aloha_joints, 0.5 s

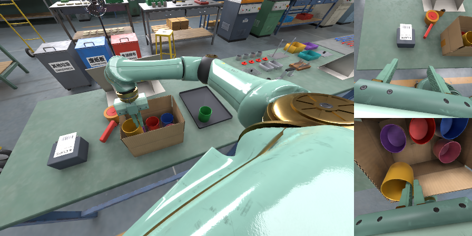R joints 82 33 -78 98 133 -118 127, 440 -125 957, -24 10 -97, -39 -92 0, 6. L joints 55 75 -32 134 109 -90 46, 433 266 1085, 47 -33 -82, -57 -82 0, 70. Torso joints 329. Base. Head -42 52. Camera 125 -51 1358, 46 -41 -79, -67 -74 0
[0.955, 1.308, -0.562, 2.341, 1.906, -1.573, 0.801, 0.64, 1.427, 0.580, -1.364, 1.712, 2.313, -2.061, 2.220, 0.05, 0.329, 0.000, 0.000, 0.000, -0.736, 0.906]

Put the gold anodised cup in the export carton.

[0.953, 1.309, -0.562, 2.341, 1.904, -1.571, 0.800, 0.64, 1.178, 0.539, -1.335, 1.594, 2.004, -1.918, 2.027, 0.00, 0.329, 0.000, 0.000, 0.000, -0.734, 0.906]
